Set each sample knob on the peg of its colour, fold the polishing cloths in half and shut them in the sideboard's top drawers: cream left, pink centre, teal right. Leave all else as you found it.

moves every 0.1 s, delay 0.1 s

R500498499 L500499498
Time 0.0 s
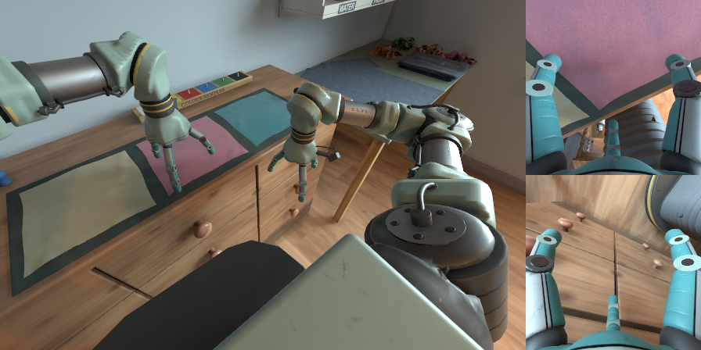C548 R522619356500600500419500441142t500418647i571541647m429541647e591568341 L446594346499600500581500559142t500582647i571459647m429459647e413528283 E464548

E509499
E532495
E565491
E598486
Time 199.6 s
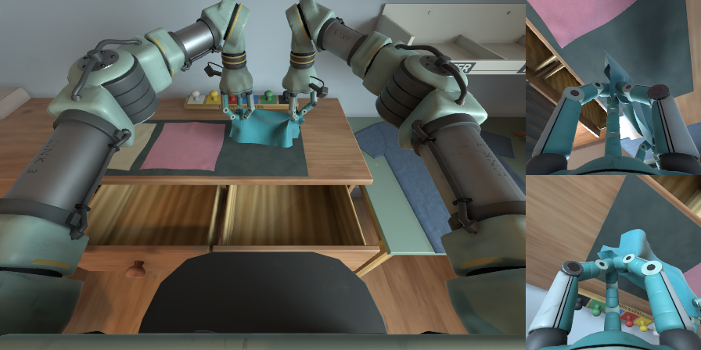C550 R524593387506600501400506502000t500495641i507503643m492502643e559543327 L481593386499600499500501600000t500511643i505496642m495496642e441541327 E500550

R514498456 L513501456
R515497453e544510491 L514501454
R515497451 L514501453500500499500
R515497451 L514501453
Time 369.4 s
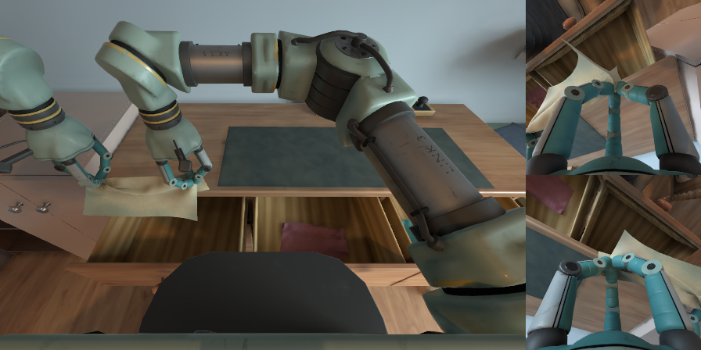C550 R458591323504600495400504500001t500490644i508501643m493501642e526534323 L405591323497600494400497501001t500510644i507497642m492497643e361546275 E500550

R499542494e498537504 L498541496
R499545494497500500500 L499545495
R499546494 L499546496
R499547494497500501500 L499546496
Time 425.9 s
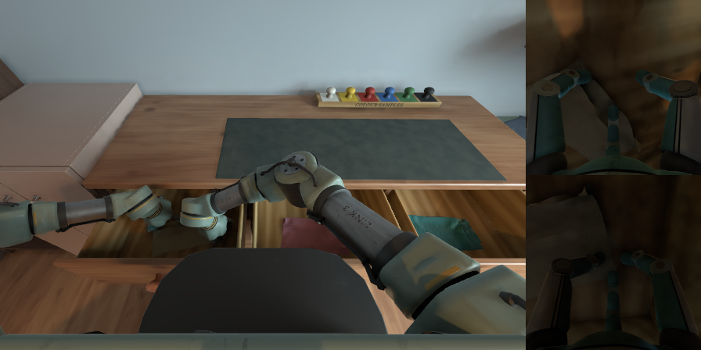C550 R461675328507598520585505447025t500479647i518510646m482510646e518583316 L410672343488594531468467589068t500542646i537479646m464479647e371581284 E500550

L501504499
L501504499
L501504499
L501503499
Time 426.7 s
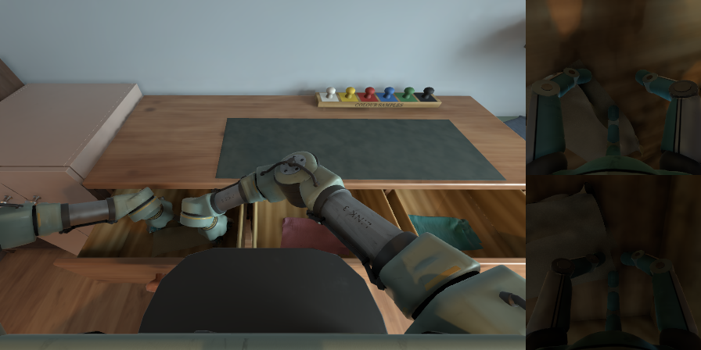C550 R460674329507598520585505447025t500479647i518510646m482510646e518583317 L410674343488594531468467589068t500542646i538480646m464480646e371582285 E500550

L500501500m498498501
hold
Lm497498501
Li499498501
Lm497498501
R501500500500500501500 Li499498501
R501502500500500502500 Li499497501
L501501499m497498501
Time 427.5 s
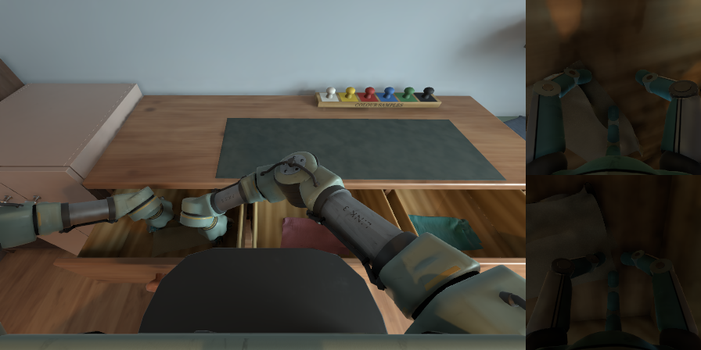C550 R460675329507598520585505447025t500479647i518510646m482510646e518583317 L410674344488594531468467589068t500542646i537479647m464479646e372582285 E500550

hold
R501500500 L501500499m497498501
R501501501501500500500
R501500503502500500500 Lm497497501
R501499505503500499500
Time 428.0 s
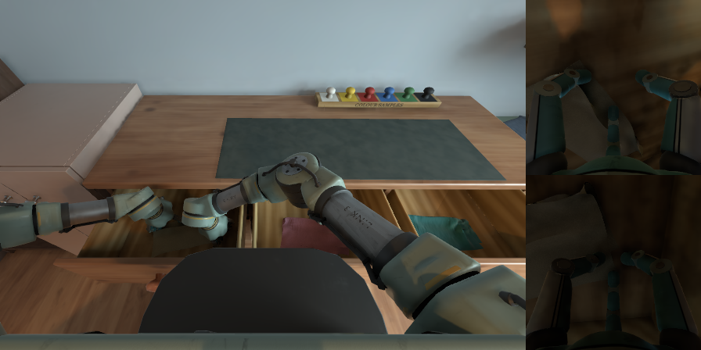C550 R460675329505598520585506447025t500479647i518510646m483510646e519584317 L410674344487594531468467589069t500542646i537479647m463479647e372582285 E500550

R500498507503500499500m498501501
R500498508504500499500
R500498508504500499500 Lm497498500
R500498508504500499500m498501501
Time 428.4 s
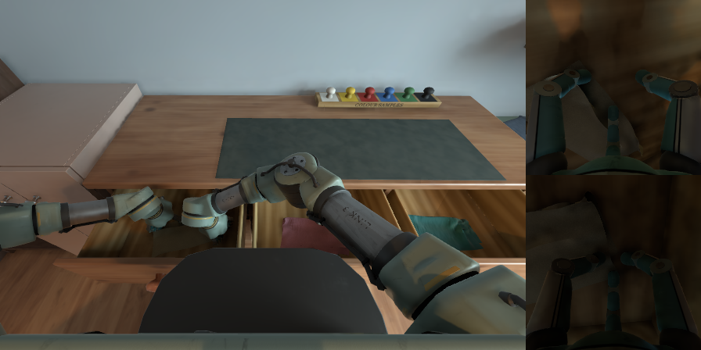C550 R460675331506597523585507447025t500479647i518510646m483510646e518583316 L410674344488594531468467589069t500542646i537478647m463478647e372582285 E500550

R500498509504500499500 Li500498500
R499497510504500499500m498501501
R499497509504500499500
R499497509504500499500m499500501
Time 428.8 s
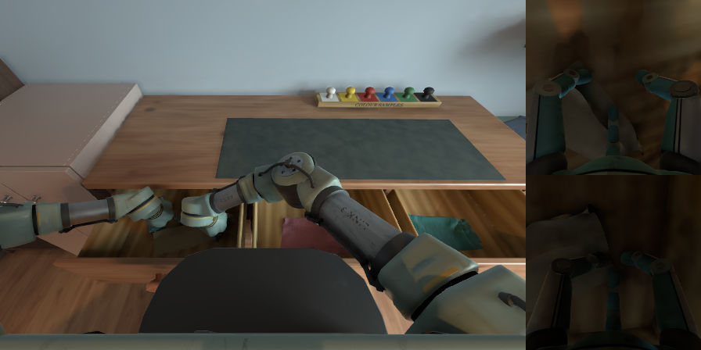C550 R460675334507596527585508447026t500479647i518510646m482511646e517583316 L410674344487594531468467589069t500542646i537478647m462478647e372582285 E500550

R499498508504500499500
R499498507 Lm498499501
R499499505503500499500
R500499504 Li500498500
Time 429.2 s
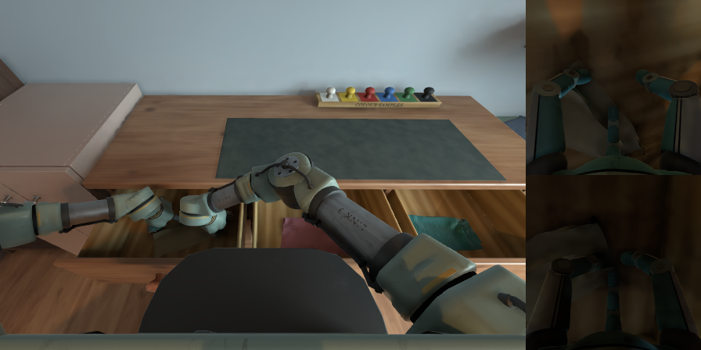C550 R460674337509595531585509448026t500479647i518510646m481511647e515583315 L410674344488594531468467589069t500542646i537478647m463478647e372582285 E500550

R501499504
R501499503501500500500
Rm501500500
hold
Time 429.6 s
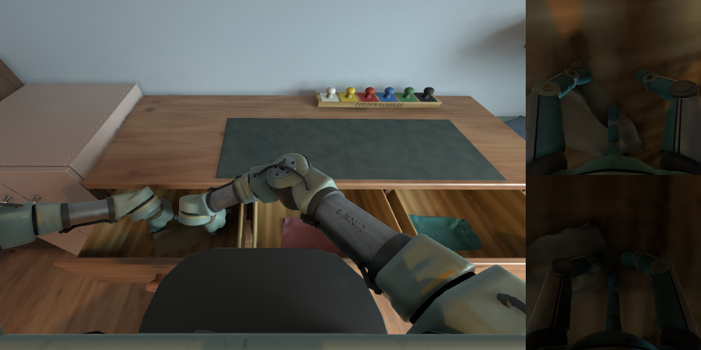C550 R459674339509594532585509448026t500479647i518510646m481511647e514583315 L410674344488594531468467589069t500542646i537478647m463479647e372582285 E500550

hold
Lm498499500
R501497499 Li500499500
R501496499m500500499
R501495500
R501495500
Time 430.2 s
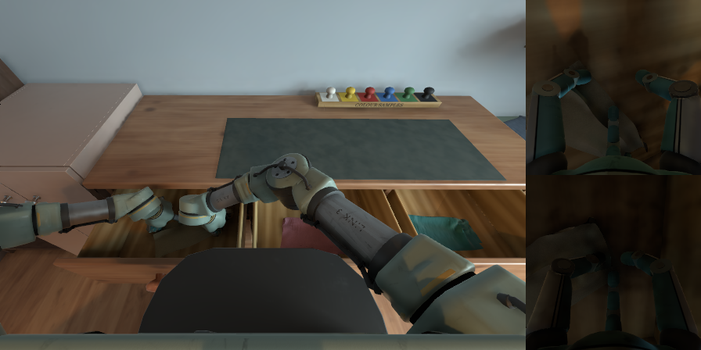C550 R459674339509594533585510448026t500479647i518510646m482511647e514582315 L410674343488594531468467589069t500542646i537479646m463479646e372582285 E500550

R501495499
R501494499 L501501499
R501494499
R501494500 Lm499499501
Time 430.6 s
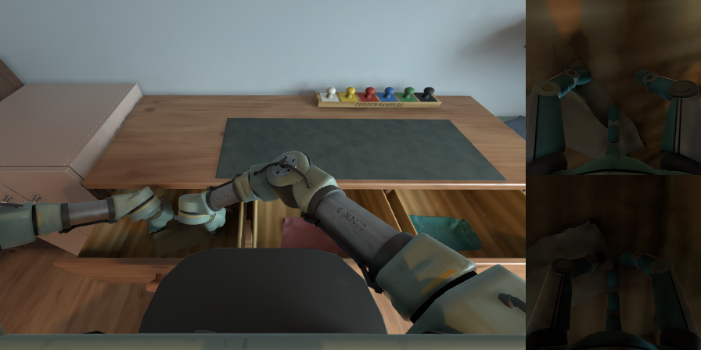C550 R459673339509594533585510448026t500479647i518510646m482511646e514582315 L410674343488594531468467589069t500542646i537479646m463479646e372582285 E500550

R501494499
hold
hold
L500501499
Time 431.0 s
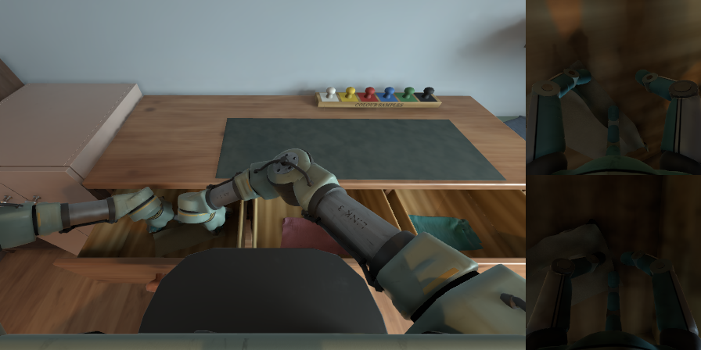C550 R459671339509594533585510448026t500479647i518510646m482511646e515580316 L410674343488594531468467589069t500542646i537479646m463479647e372582285 E500550

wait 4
R500499500 L500500499
hold
L500501499m498498500
R501498500
hold
L501500499i499498501m499498501
hold
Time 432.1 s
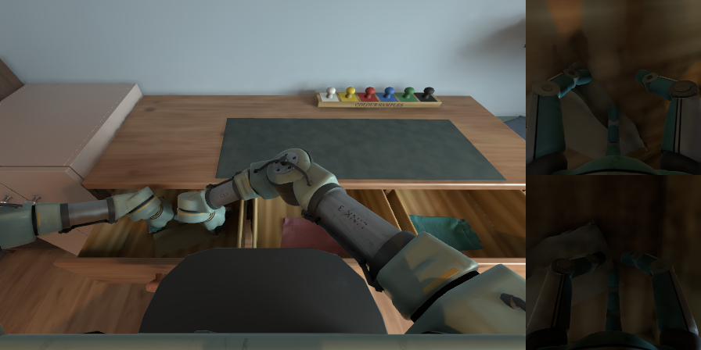C550 R459671339509594533585510448026t500479647i518510646m482511646e515580316 L410674343488594531468467589069t500542646i537479646m463479646e372582285 E500550

R501499499501501501500 L501501499
R501499499502504503500
R501499499504508505500 L501501499
R501498500505511507500
R501498500506513508500 Li500499500
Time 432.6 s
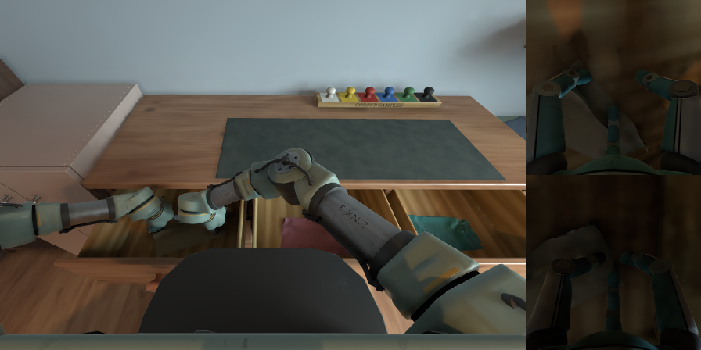C550 R459671339508594534583513445026t500479647i518510646m482511646e515581316 L410674344488594531468467589069t500542646i537479647m463479647e372582285 E500550

R500499500507514509500
R499499500508514510500 L500500499
R498499500508512510500
R497500501508509510500
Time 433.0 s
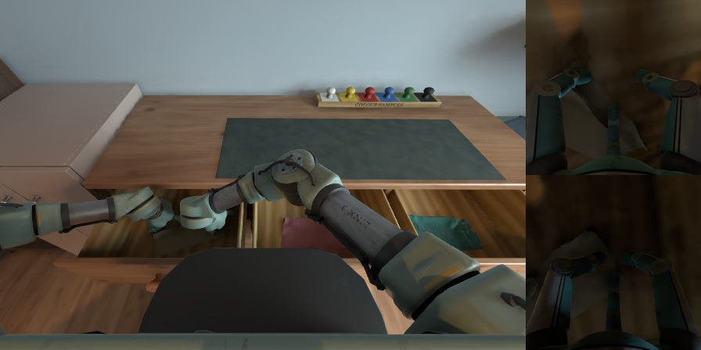C550 R459671340505592540572525435026t500479647i518510646m482511646e517582317 L410674344488594531468467589069t500542646i537479647m463479647e372582285 E500550

R497500501508504509500 L501501499m499499500
R496500501508501508500
R496499501508499508500
R496500501507498507500
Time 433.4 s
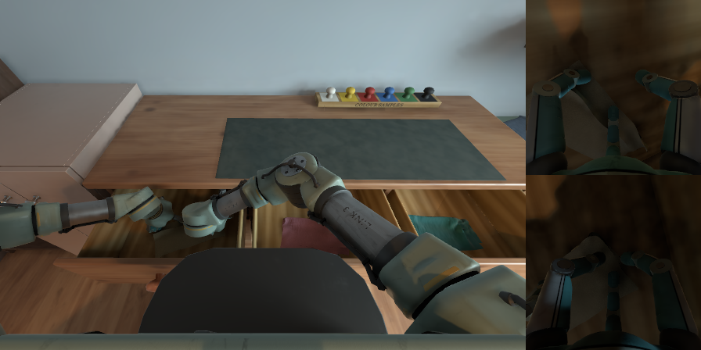C550 R457671341499588548564537433026t500479647i518510646m482511646e519584317 L410674343488594531468467589069t500542646i537479647m463479647e372582285 E500550

R497500501505498506500
R498500500504499505500
R499501500
R500502499
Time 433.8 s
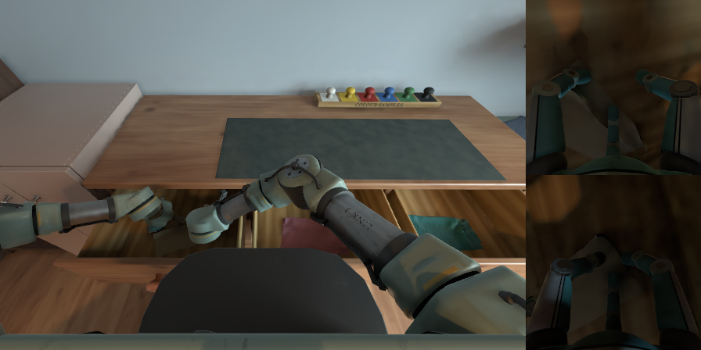C550 R456672341492584553562546436026t500479647i518510646m482511646e521586317 L410674343488594531468467589069t500542646i537479647m463479647e372582285 E500550

R501502500
R501502500
Re497499499
R501501499
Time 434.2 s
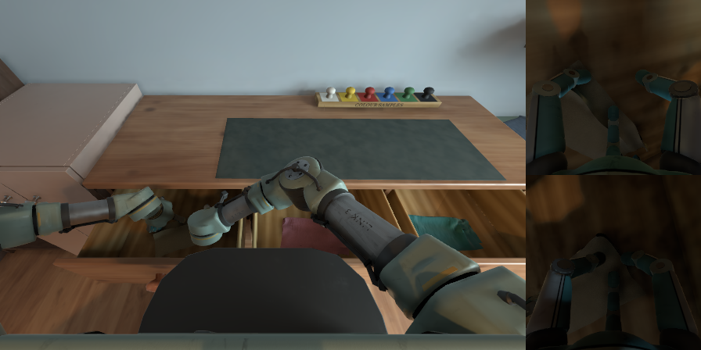C550 R456673341491584554561548437026t500479647i518510646m482511646e521587316 L410674344488594531468467589069t500542646i537479647m463479647e372582285 E500550

hold
hold
hold
hold
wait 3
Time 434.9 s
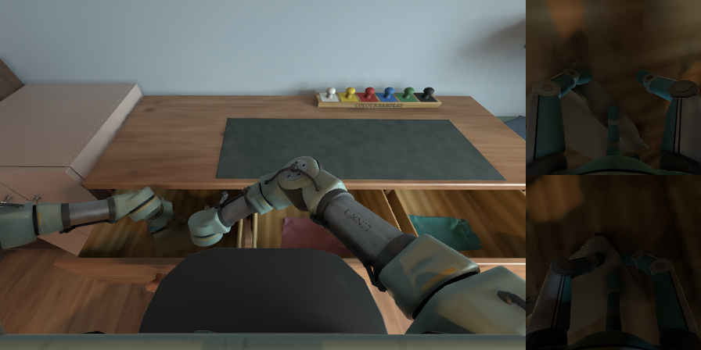C550 R456673341490584554561548437026t500479647i518510646m482511646e521586316 L410674344488594531468467589069t500542646i537479647m463479646e372582285 E500550

hold
R500500499 Lm500498500
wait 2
Li499499501
R501499500
R501500501 Lm499499501
R500500503
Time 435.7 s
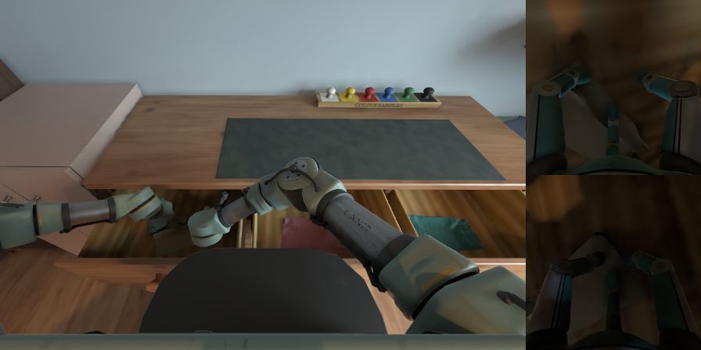C550 R456674341490584554561548437026t500479647i518510646m482511646e520587316 L410674344487594531468467589069t500542646i537479647m463478646e372582285 E500550

R499500504
R499499504
R499499503
R499499503 L500500499
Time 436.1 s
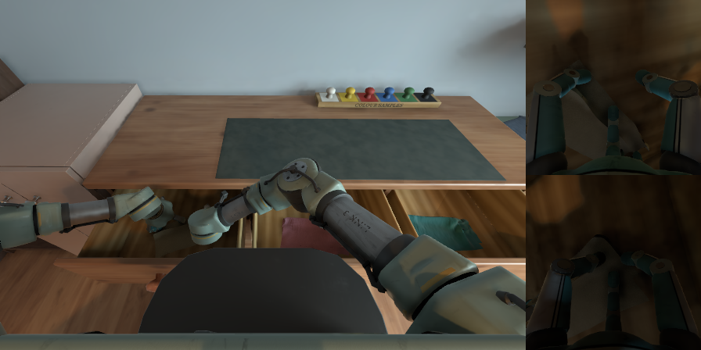C550 R455674343491584554561548437026t500479647i518510646m482511646e520587316 L410674344488594531468467589069t500542646i537479647m463479647e372582285 E500550

R499500503 Li499498500
R499500503
R499500504
R499499504m499500501
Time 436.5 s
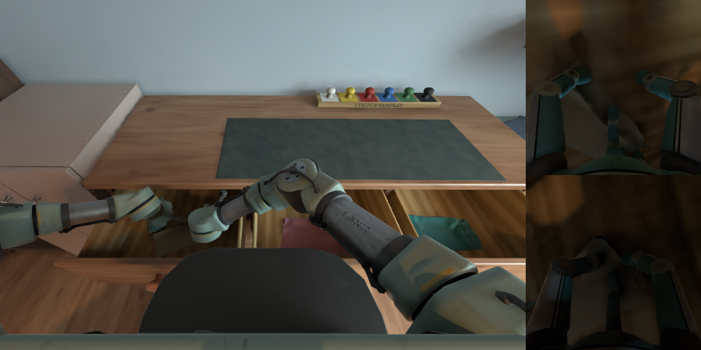C550 R455674344491584554561548437025t500479647i518510646m483510646e520587316 L410674343488594531468467589069t500542646i537479647m463479647e372582285 E500550

R499499504 L501501499
R499499504 Lm499499500
R499499503
R500499503 Li500499500
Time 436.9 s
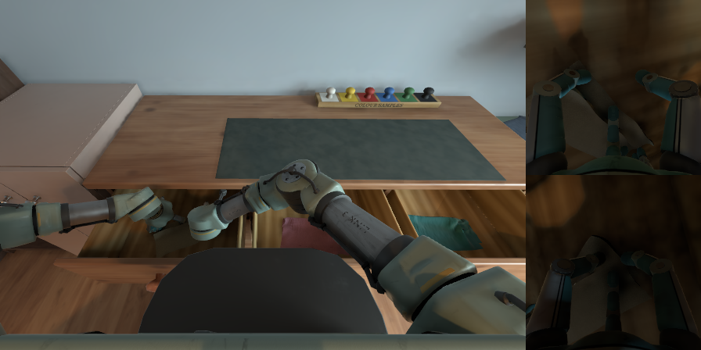C550 R454674345490584554561548437025t500479647i518510646m483510646e520588315 L410674344488594531468467589069t500542646i537479647m463479647e372582285 E500550

R500499503m498501501
hold
hold
Rm498502501
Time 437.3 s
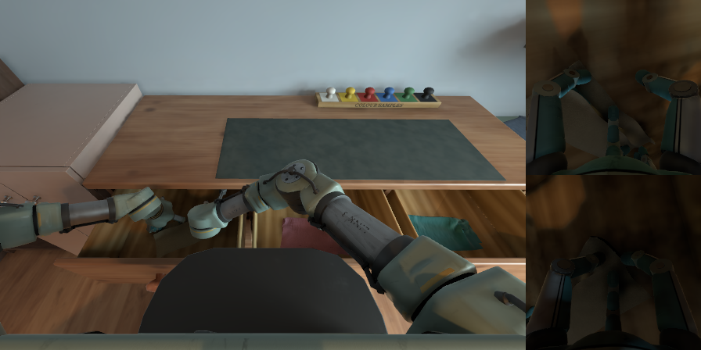C550 R454674347490584554561548437025t500479647i518510646m482510646e519588315 L410674344488594531468467589069t500542646i537479647m463479647e372582285 E500550

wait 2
L500500499
R501500498499500499500
R501500497498500499500 L500499499500501500500i500498500
R501499496498500499500m497503502 L500499499500502500500
R500499495498500499500 L501499498
R501499494498500498500 L501499498501502500500
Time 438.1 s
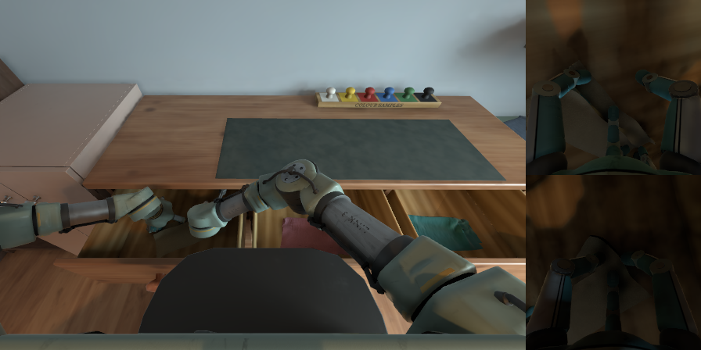C550 R454675346491585553562546436025t500479647i518510646m483509646e519587315 L410674343488594531469467589069t500542646i537478646m463479647e372582285 E500550

R500499493498500498500 L501499498501503500500i500499500
R501499492498500498500 L501499498500503500500
R500499492497500498500m496504501 L501500498500504500500
R500500491497500498500 L501499498500504500500
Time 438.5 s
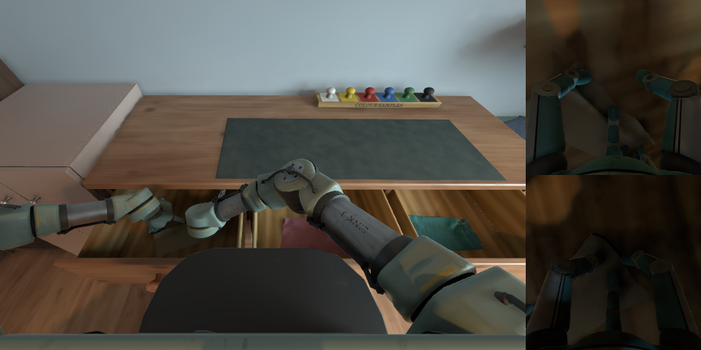C550 R454674344493586551562544435025t500479647i518510646m483509647e518587315 L410674343489594532471467590069t500542646i536478646m463479647e371582284 E500550

R500499492497501498500 L500499498500504500500
R500499492497501498500m496504502 L501499497500504500500i501500500
R500499492497501498500m496505502 L501499498500504500500
R500499492497500498500 L501499498500504500500
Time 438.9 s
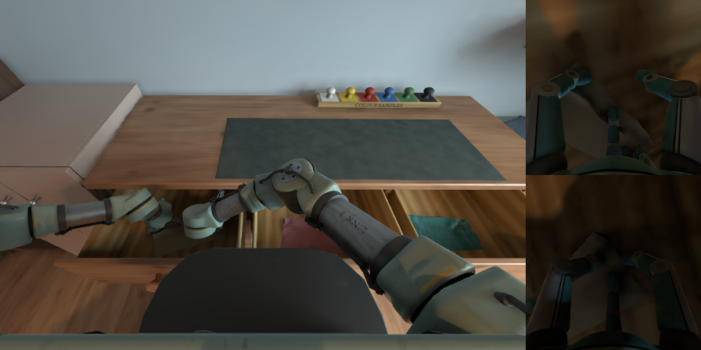C550 R454675342495588548563540433025t500479647i518510646m482510646e517586315 L411674343490594532475467591069t500542646i536478646m463479647e371582283 E500550

R500499492497500498500m496504502 L500499498500504500500i501500501
R500499492497500498500 L500500498500504500500i502500501m500498500
R500499491497500498500m495504502 L500499498500504500500
R500499491497500498500 L500499498501504501500
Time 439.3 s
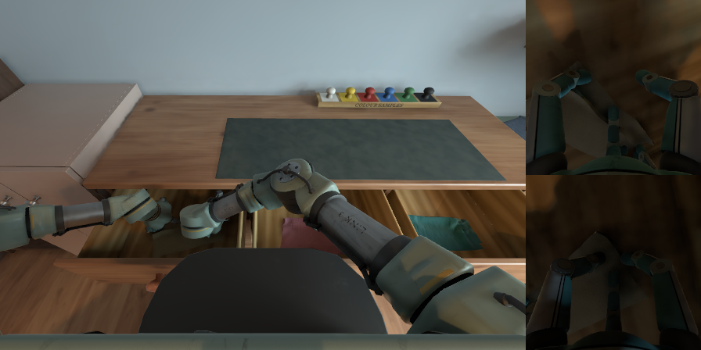C550 R454675339497589545564536432025t500479647i518510646m482511646e516586314 L411674342492594532479467592069t500542646i536479646m463479647e370581283 E500550

R500500492496500499500 L500499498501504501500m500499500
R499499492496501499500 L501499498501504500500m501499500
R499499492497501499500m495503502 L501500498500504500500
R499499491497500498500
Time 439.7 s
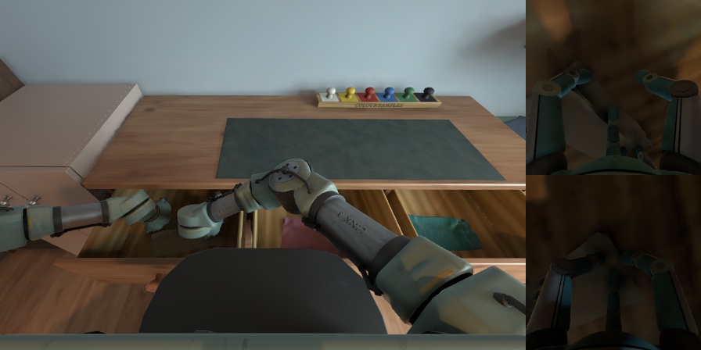C550 R454675337499591541564532430026t500479647i518510646m482511646e516586314 L411674342493594533483466593069t500542646i537479647m463478647e370581282 E500550

R499500491497500498500 L500499498500504500500i501499500
R499500492497500499500 L500499498500504500500i501498500
R499499492496501499500 L500499498500504500500m500499500
R500499492 L501499498500504500500
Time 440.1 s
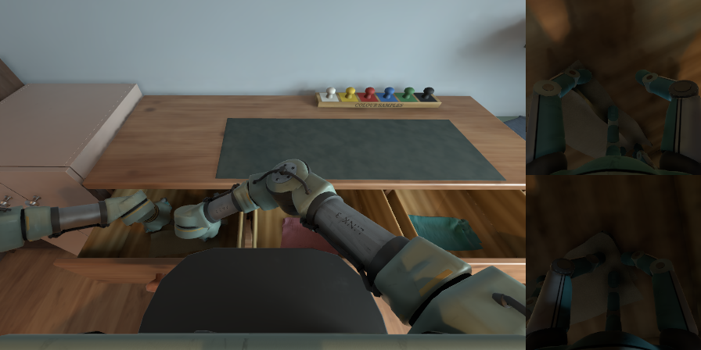C550 R453675334501593538564529429026t500479647i518510646m482511647e514586314 L411674341495594533487467593069t500542646i537479647m463478646e369581282 E500550

R499499492497500499500 L501499498500504500500
R499500492497500499500m496502502 L501499498500504500500
R499500492496500499500 L500499498501504500500
R499499492496500499500 L500499498501504500500m499500500
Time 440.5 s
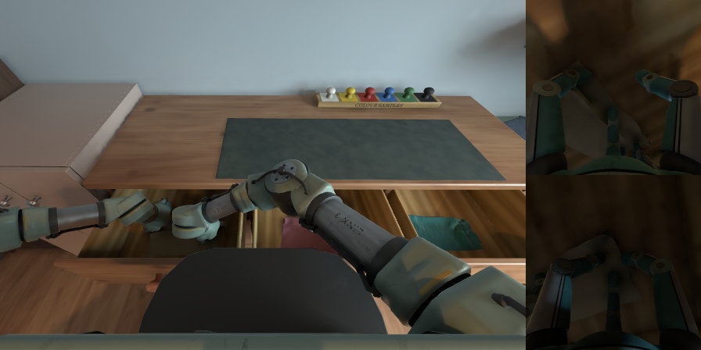C550 R452675332502594534564525428026t500479647i518510646m481511647e513586313 L411674341496594533491467594069t500542646i537479647m464478646e369580281 E500550

R498499492496500499500m496502502
R498499492m497502502 L500499498500503500500
R498500492497500500500 L500499498500504500500
R498500492497500500500m497502501 L500499498500504500500
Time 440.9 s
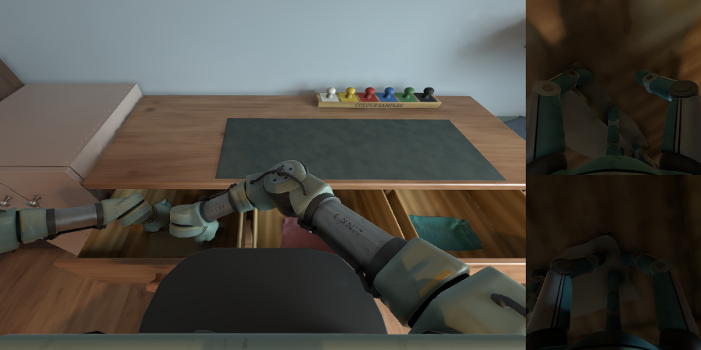C550 R452675329503595530565521427026t500479647i518510646m481511647e513586313 L411674341497594533495467594069t500542646i537479646m463479646e368580281 E500550

R498499491496500499500 L501499498500504500500
R498499492497500499500 L501499498500504500500
R498499492497500499500 L501499498500504500500
R498500492497501500500m498502501 L501500498500504500500
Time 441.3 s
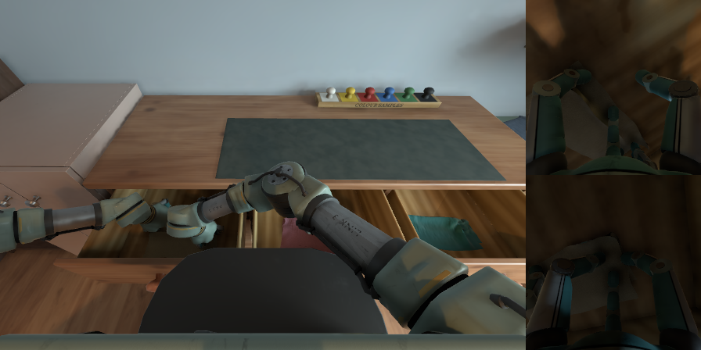C550 R451675327504596527565518426026t500479647i518510646m481511647e512586312 L411674340499594533499467594069t500542646i537479646m463479646e368579280 E500550

R498500492497500500500 L501499498500504500500
R499499493497500500500m498502500
R499499494497500500500 L500499499500503500500
R499499495 L500500499i502498500
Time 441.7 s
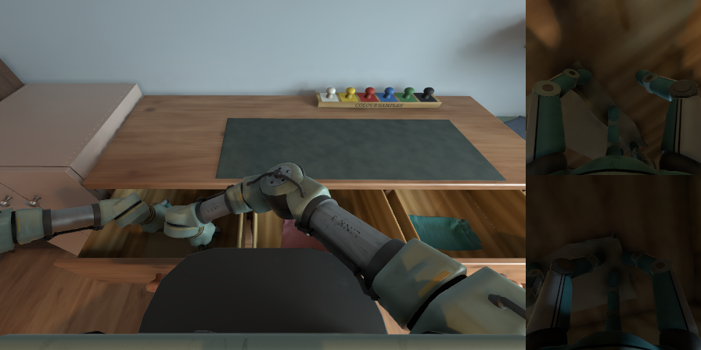C550 R450675325504597523565515425026t500479647i518510646m482511647e511586312 L411674340500594533503467594069t500542646i537479646m463479646e368579280 E500550

R499499496498500500500 L500499499501502500500i502498501
R499499496 L500499498501502500500
R499499496499500500500m499500501 Lm501500500
L501500499500501500500i503498501
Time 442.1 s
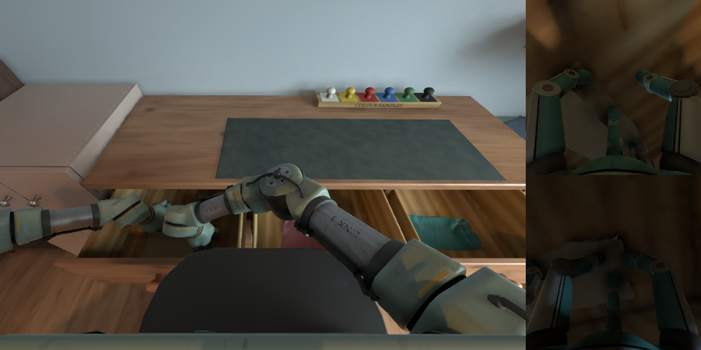C550 R450675323504598521565513425027t500479647i518510646m481512647e511587311 L411674340501594533505467594069t500542646i536478647m463479646e367579280 E500550

L501500499
hold
Rm499500500
hold
Li503498500
R501497499
R501495498 L500499499
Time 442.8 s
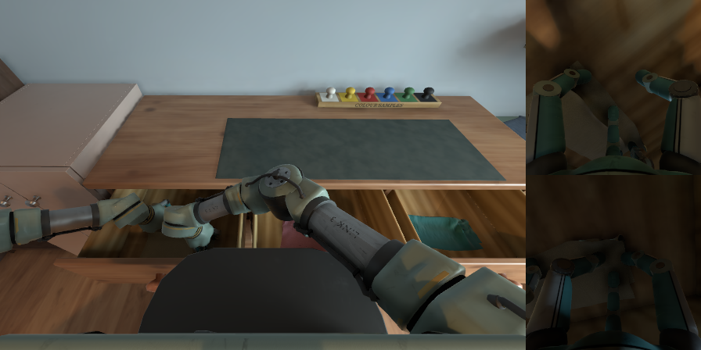C550 R449675323504598520564513425026t500479647i518510646m481511647e510587311 L411674340501594533506467594069t500542646i537479647m463479646e367579280 E500550

R501493498500499500500
R501492498499496501500m501500500 Lm499500500
R501491499499492501500
R501492499498489501500 Li502499501
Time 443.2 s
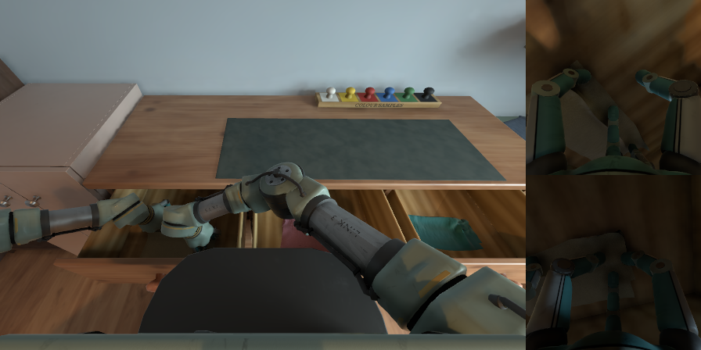C550 R449674322504598520565513425027t500479647i518510646m481511647e511586312 L411674340501594533506467594069t500542646i537478646m463479646e367579279 E500550

R502493498498485501500
R502494498498483501500
R502495498498480502500
R502496498498479502500
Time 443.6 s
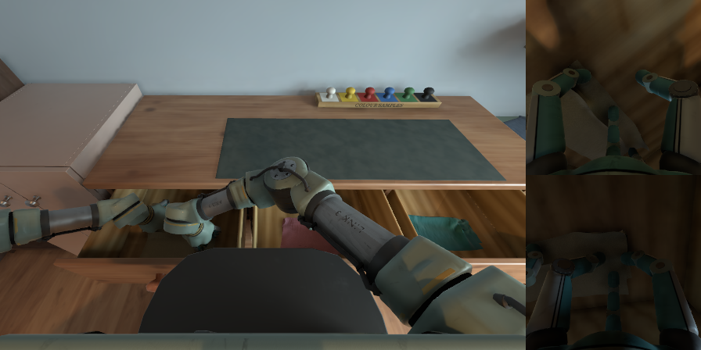C550 R450672322500598518576512436026t500479647i518510646m482511647e513584314 L411674340501594533506467594069t500542646i538479647m463479646e367579279 E500550

R502497498497478502500
R502498497497478502500
R501498497497477502500
R501499497498477502500 Li501499500
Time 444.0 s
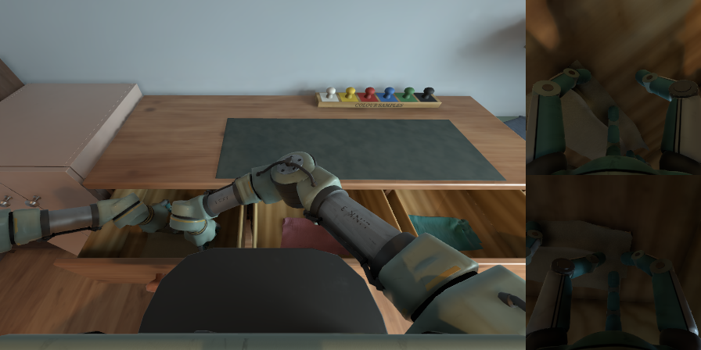C550 R450671321494599515589512455026t500479647i518510646m482511647e517582316 L411674340501594533506467594069t500542646i538479647m463479646e367579279 E500550

R502499497498478502500
R502499496498478502500
R502499496497478502500
R501499496497477502500
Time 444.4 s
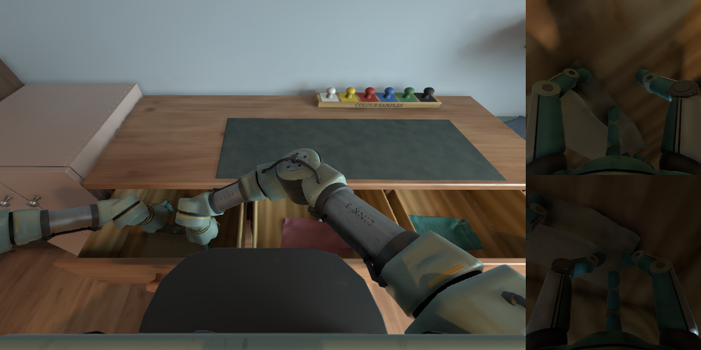C550 R450671320489599510597513478026t500479647i518510646m482511647e520582318 L411674339501594533506467594069t500542646i537479647m463479646e367579279 E500550

R501499495497477502500
R501499495497478503500
R502500495497478503500
R502500495497478502500
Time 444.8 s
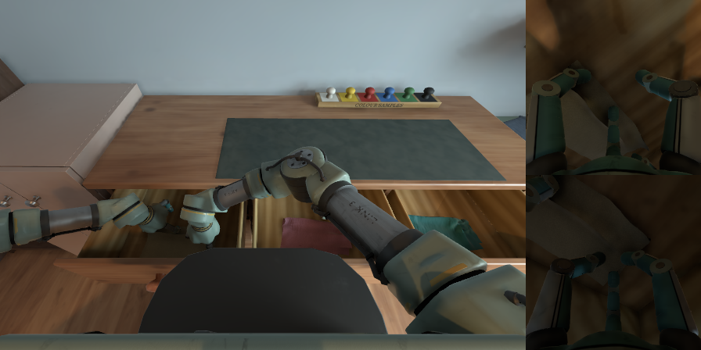C550 R450671319485599503599515503026t500479647i518510646m482511647e522581318 L411674339501594533506467594069t500542646i537479647m463479646e367579279 E500550

R502501495498478502500 Li501499500
R502501495498478502500
R502502495498479502500 Li500499500
R502503495498481502500
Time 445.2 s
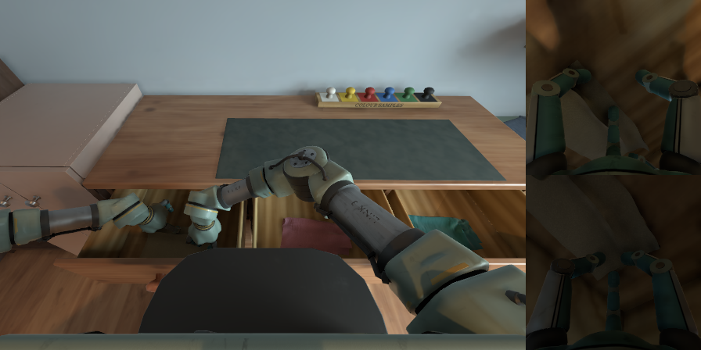C550 R451672318483598497595518527026t500479647i518510646m482511647e523582319 L411674339501594533506467594069t500542646i537479646m463479646e367579279 E500550

R502503496498484501500
R502502496498487501500 L501500499
R501501497499491501500 Li500499501
R501500498 L501499499
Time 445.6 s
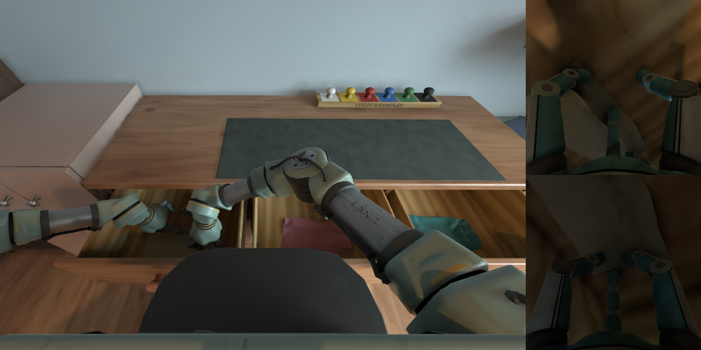C550 R451673317482598491588520544026t500479647i518510646m482511647e523582319 L411674339501594533506467594069t500542646i537479646m463479646e367579279 E500550

Lm501500500
R501499499500499500500
R501499499
hold
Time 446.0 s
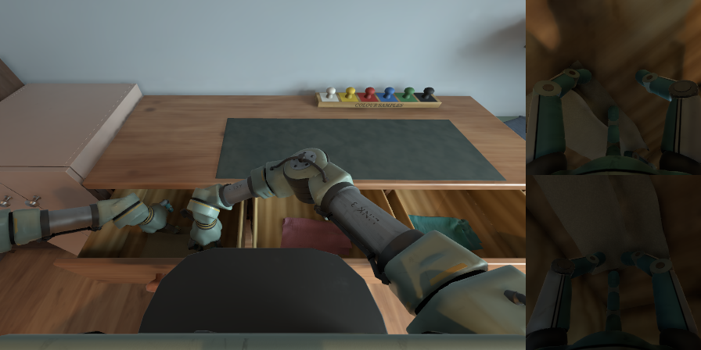C550 R451673316482598489585521548026t500479647i518510646m482511647e523583319 L411674339501594533506467594069t500542646i537479647m463479646e367579279 E500550

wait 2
R501500498
R501502498
R502504498
R502504498 Li500499500
R501504498
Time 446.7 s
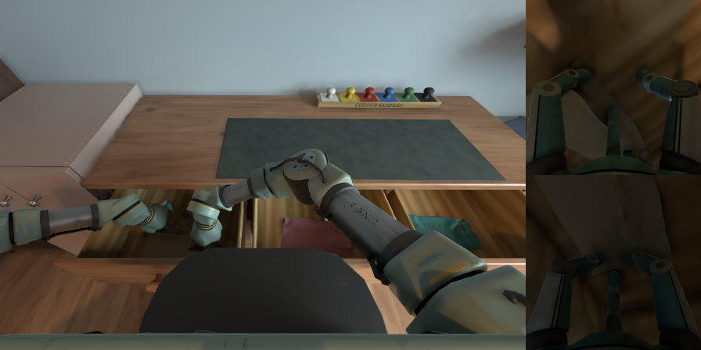C550 R451674316482598489585521548026t500479647i518510646m482511647e523583318 L411674339501594533506467594069t500542646i537479647m463479646e367579279 E500550

R501504499
R501503499
R501502499
L501499500
